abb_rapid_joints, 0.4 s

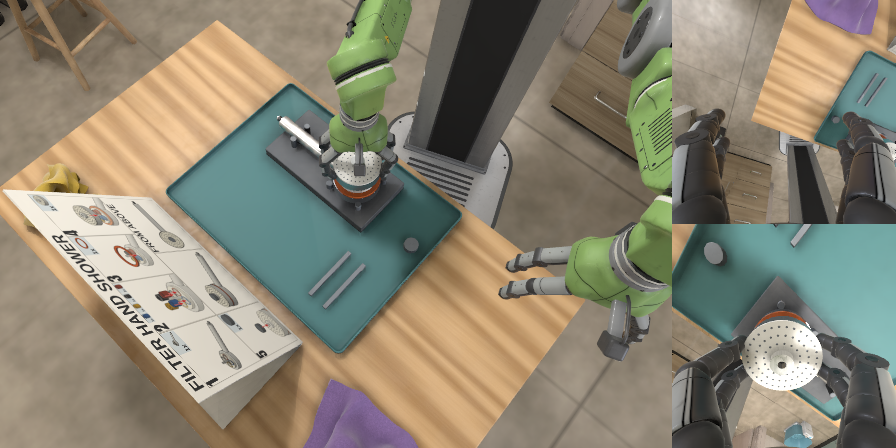R joints -7 -32 83 55 130 135 -157, 449 -154 105, 0 0 -100, 39 -92 0, 73, tips 19 -47 147, 18 43 146, -18 43 146, -18 -47 146. L joints -1 36 59 23 107 162 -162, 632 188 294, 0 0 -100, 0 -100 0, 126, tips 18 74 147, 18 -74 147, -18 -74 147, -18 74 147. Torso joints 799. Base. Camera 869 -19 887, -35 -15 -92, -37 93 -1
T_ROB_R: MoveAbsJ [-6.8,-31.7,83.2,54.8,129.5,135.1,-156.7], vmax, fine, tool0;
T_ROB_R: g_MoveTo 73.5;
T_ROB_R: Set_thumb [18.5,-46.8,146.7];
T_ROB_R: Set_index [18.4,42.7,146.4];
T_ROB_R: Set_middle [-18.4,42.8,146.3];
T_ROB_R: Set_ring [-18.4,-46.6,146.4];
T_ROB_L: MoveAbsJ [-1.0,35.5,58.9,23.3,107.3,162.3,-161.7], vmax, fine, tool0;
T_ROB_L: g_MoveTo 126.1;
T_ROB_L: Set_thumb [18.4,74.0,146.6];
T_ROB_L: Set_index [18.4,-74.1,146.5];
T_ROB_L: Set_middle [-18.4,-74.1,146.5];
T_ROB_L: Set_ring [-18.4,74.1,146.5];
Set_torso [799.4];
Set_base [0.0,0.0,0.0];

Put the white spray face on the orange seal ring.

T_ROB_R: MoveAbsJ [-6.8,-31.4,82.2,55.1,130.1,134.3,-156.1], vmax, fine, tool0;
T_ROB_R: g_MoveTo 58.6;
T_ROB_R: Set_thumb [18.2,-35.2,145.9];
T_ROB_R: Set_index [18.4,19.7,142.7];
T_ROB_R: Set_middle [-18.4,20.0,142.6];
T_ROB_R: Set_ring [-18.4,-18.8,142.5];
Set_base [0.0,0.1,0.0];
